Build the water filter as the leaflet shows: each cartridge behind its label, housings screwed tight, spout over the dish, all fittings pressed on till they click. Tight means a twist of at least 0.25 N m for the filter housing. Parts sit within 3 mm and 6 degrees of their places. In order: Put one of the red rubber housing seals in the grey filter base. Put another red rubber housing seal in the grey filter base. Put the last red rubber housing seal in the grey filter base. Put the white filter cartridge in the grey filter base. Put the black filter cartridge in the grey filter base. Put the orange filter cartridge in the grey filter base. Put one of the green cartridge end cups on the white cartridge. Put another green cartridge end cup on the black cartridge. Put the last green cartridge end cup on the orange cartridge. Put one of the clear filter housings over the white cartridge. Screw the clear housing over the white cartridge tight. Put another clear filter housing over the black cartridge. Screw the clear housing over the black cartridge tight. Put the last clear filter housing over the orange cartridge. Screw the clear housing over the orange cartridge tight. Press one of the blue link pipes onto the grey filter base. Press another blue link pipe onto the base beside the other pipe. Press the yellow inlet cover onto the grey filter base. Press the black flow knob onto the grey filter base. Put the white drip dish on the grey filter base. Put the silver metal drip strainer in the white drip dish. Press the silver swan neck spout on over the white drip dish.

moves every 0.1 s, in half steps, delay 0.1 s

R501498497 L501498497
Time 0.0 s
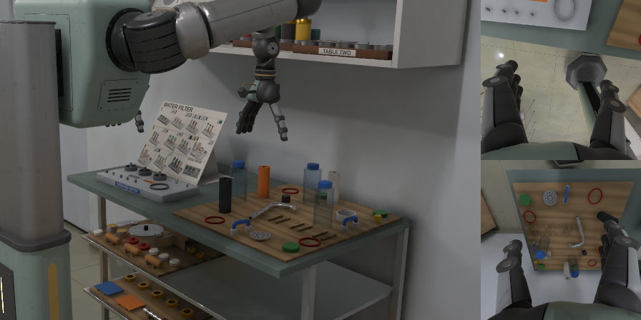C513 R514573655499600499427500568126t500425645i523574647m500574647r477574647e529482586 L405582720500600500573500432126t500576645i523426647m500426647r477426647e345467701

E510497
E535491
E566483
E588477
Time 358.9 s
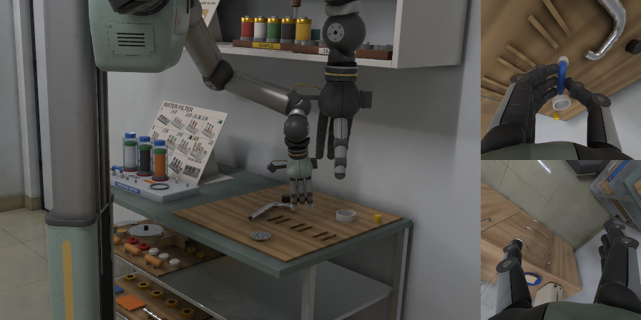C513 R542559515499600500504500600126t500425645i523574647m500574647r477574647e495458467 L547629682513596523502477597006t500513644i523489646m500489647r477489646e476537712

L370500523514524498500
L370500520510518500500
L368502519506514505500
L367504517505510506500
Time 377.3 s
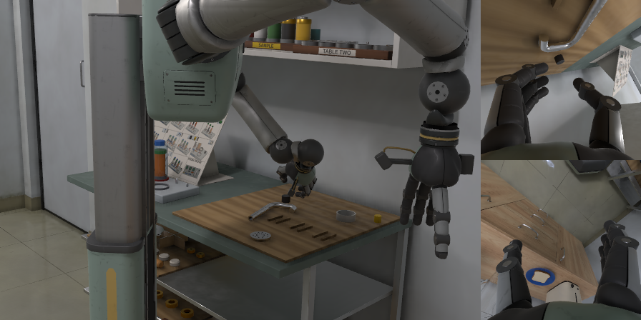C513 R576580479499600500504500600126t500425645i523574647m500574647r477574647e530478431 L541621696488561579411459518040t500530645i523472646m500472647r477472646e488542692

L603504480484448447500e544566446
L596504483482446450500
L591504484481444454500
L589502483479442458500
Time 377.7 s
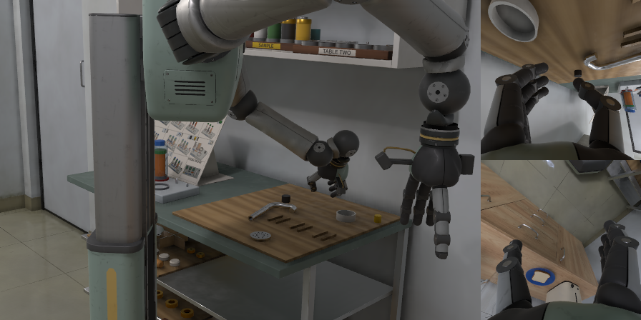C513 R576580479499600500504500600126t500425645i523574647m500574647r477574647e530478431 L567623691485576563403502476040t500530645i523472646m500472647r477472646e497556680

L583500484476442461500
L581500484474440464500
L582502485471438465500
L578506487470440466500
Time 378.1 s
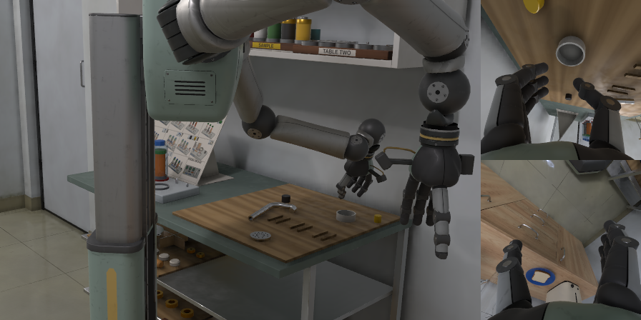C513 R576580479499600500504500600126t500425645i523574647m500574647r477574647e530478431 L586624687485591540428518433040t500530645i523472646m500472647r477472646e511567663

L574510489471442469500
L566516491473450473500
L550522492476460478500
L534526495483470483500
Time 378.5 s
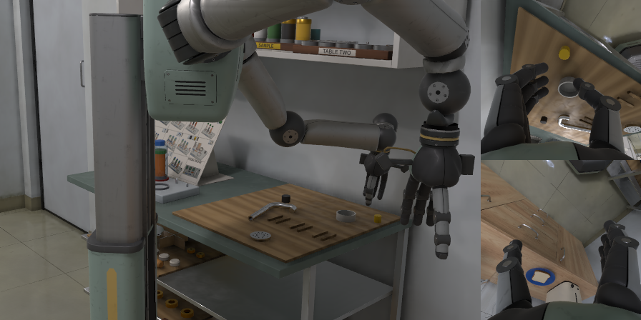C513 R577580478499600500504500600126t500425645i523574647m500574647r477574647e530478431 L602628684495599514465511407040t500530645i523472646m500472647r477472646e529568644

L520526497489482487500
L508516499496492492500
L502502501
L499496502501500498500
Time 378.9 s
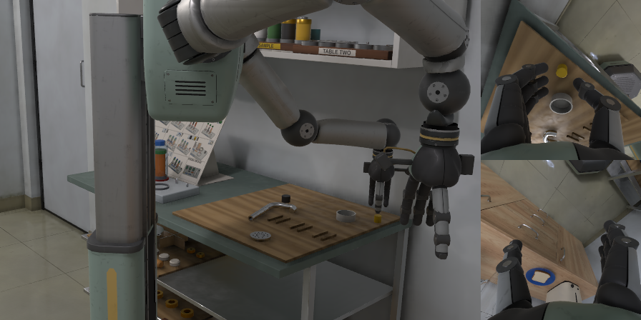C513 R576580478499600500504500600126t500425645i523574647m500574647r477574647e530478431 L606633683501600506477506403040t500530645i523472646m500472647r477472646e537565635

hold
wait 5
L496498502
hold
L497496500
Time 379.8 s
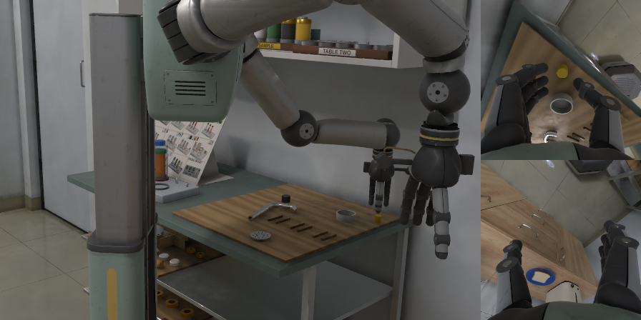C513 R576580478499600500504500600126t500425645i523574647m500574647r477574647e530478431 L606632683501600506477506403040t500530645i523472646m500472647r477472646e536566635

hold
hold
L498518499
L500536497
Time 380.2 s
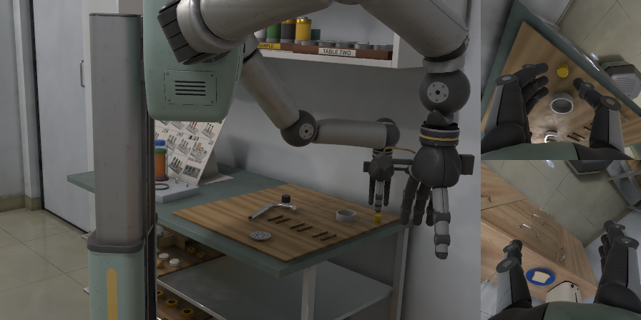C513 R576580478499600500504500600126t500425645i523574647m500574647r477574647e530478431 L606632683501600506477506403040t500530645i523472646m500472647r477472646e536566635

L500540497
L500532497
L498518499
L497504500
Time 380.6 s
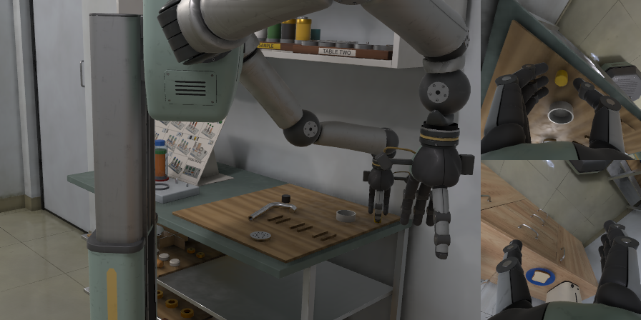C513 R576580478499600500504500600126t500425645i523574647m500574647r477574647e530478431 L607640683501600506477506403040t500530645i523472646m500472647r477472646e538565632

hold
hold
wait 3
Lt500496500i500503500m500504500r500503500
Lt500495500i500504500m500505500r500505500
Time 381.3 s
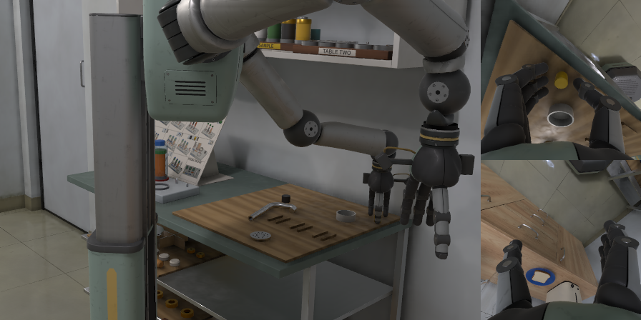C513 R576580478499600500504500600126t500425645i523574647m500574647r477574647e530478431 L607641683501600506477506403040t500530645i523472646m500472647r477472646e538565632

Lt500495500i500504500m500505500
Lt500495500i500504500m500505500r500505500
Lt500495500i500504500m500505500r500505500
Lt500495500i500504500m500505500
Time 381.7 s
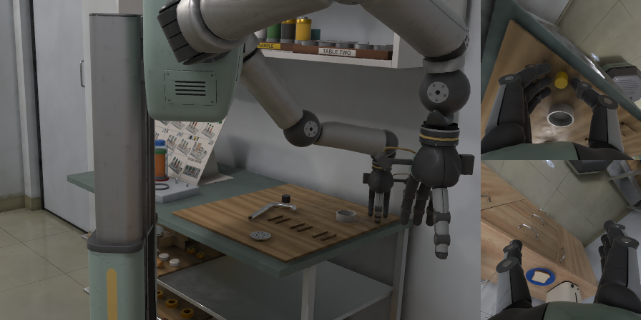C513 R576580478499600500504500600126t500425645i523574647m500574647r477574647e530478431 L607641683501600506477506403030t500525645i523476646m500477647r477477646e538565632

Lt500495500i500504500m500505500r500505500
Lt500495500i500504500m500505500r500505500
Lt500495500i500504500m500505500
Lt500499500i500504500m500501500r500505500
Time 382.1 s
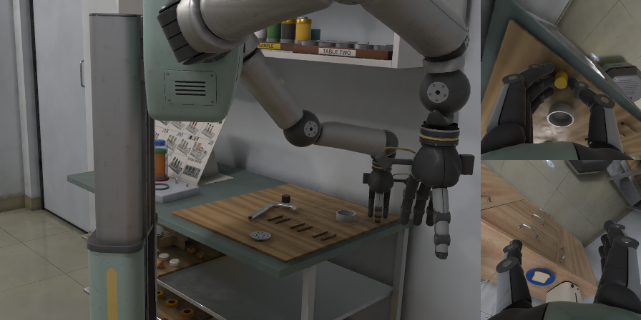C513 R576580478499600500504500600126t500425645i523574647m500574647r477574647e530478431 L607641683501600506477506403019t500519645i523481646m500483647r477483646e538565632

Li500504500r500505500
Li500504500
Li500504500r500504500
Li500504500
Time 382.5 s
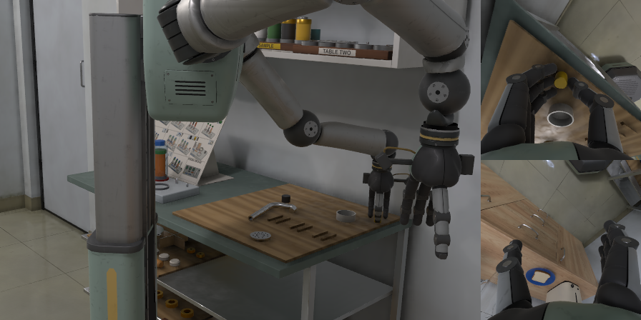C513 R576580478499600500504500600126t500425645i523574647m500574647r477574647e530478431 L607641683501600506477506403019t500519645i523485646m500482647r477488646e538565632

Lt500499499i500501500m500502499r500499500
Lt500490497i500502499m500506498r500503499
Lt500483493i500506497m500510496r500507497
Lt500478490i500509496m500513495r500510495
